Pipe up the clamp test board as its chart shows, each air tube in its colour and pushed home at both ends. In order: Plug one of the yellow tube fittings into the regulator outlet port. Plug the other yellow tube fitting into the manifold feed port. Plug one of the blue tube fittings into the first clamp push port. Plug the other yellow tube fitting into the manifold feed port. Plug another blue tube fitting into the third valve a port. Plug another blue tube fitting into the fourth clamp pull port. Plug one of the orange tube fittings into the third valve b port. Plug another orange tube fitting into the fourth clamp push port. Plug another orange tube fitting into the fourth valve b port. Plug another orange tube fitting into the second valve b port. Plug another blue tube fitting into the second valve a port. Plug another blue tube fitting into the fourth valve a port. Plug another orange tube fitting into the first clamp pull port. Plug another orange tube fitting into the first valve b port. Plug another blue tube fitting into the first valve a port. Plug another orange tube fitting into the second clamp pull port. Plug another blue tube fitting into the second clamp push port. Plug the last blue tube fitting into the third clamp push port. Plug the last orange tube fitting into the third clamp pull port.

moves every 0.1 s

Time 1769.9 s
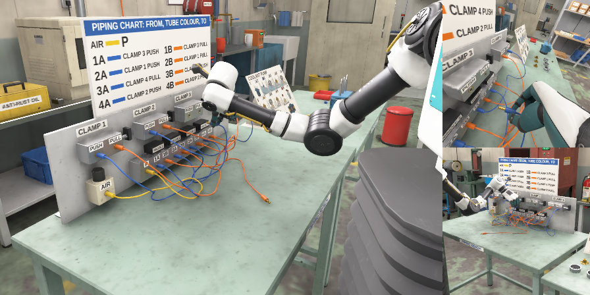C522 R498589520468592521555500583001t517534624i516556625m506545563r490542556l478542551e569575459

R488494512
R488494511
R492495507
Rt501515495i502487495
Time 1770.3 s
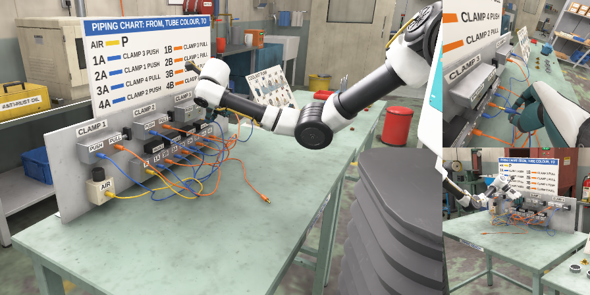C522 R493588525469593521555500583001t517534624i516556625m506545563r490543556l478542551e563571459

hold
hold
hold
R498498500500501500500
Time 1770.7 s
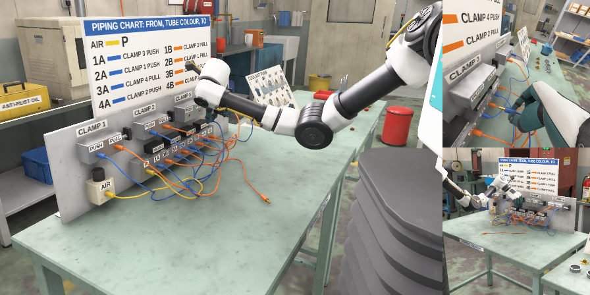C522 R494588525469593521556500583001t517534624i516556625m506545563r490543556l478542551e563571459

R495498503500501499500
R492498505499501498500
R490497507499502498500
R489497508499502498500
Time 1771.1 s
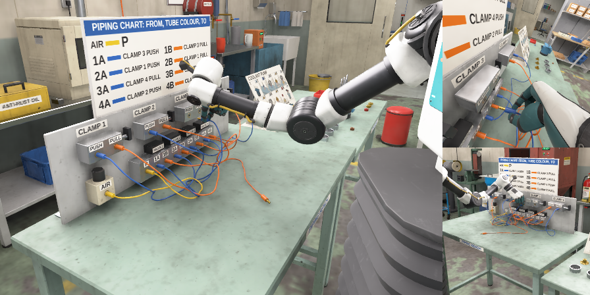C522 R490588528471594521557499582001t517534624i516556625m506545563r490542556l478542551e558567459

R490497507499502498500
R493497504499501498500
R496497502
hold
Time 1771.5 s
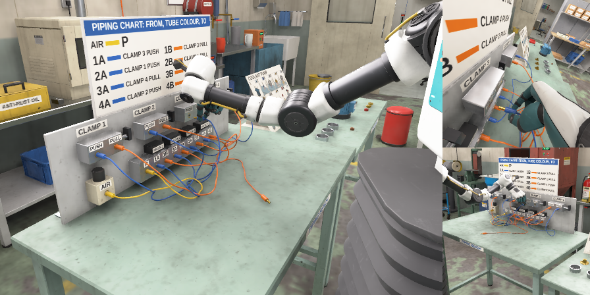C522 R487588530474594520558499581001t517534624i516556625m506545563r490543556l478542551e552562459

hold
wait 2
R497497501501500501500
R493496503
R492496503501501501500
